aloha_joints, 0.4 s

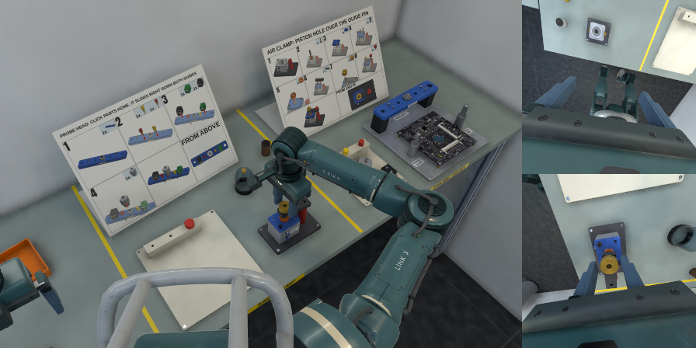R joints 87 75 -87 96 -91 90 106, 439 -432 971, 0 0 -100, 100 9 1, 40. L joints 125 39 -88 108 -56 104 -106, 354 138 1202, 0 0 -100, 0 -100 0, 110. Torso joints 407. Base. Camera -74 -2 1860, 54 -37 -76, -57 -82 0
[2.185, 0.686, -1.534, 1.885, -0.974, 1.810, -1.857, 1.00, 1.517, 1.303, -1.512, 1.673, -1.582, 1.573, 1.853, 0.37, 0.407, 0.000, 0.000, 0.000]

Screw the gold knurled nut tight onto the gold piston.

[2.185, 0.685, -1.534, 1.885, -0.974, 1.810, -1.857, 1.00, 1.487, 1.301, -1.475, 1.671, -1.590, 1.584, 0.948, 0.37, 0.406, 0.000, 0.000, 0.000]
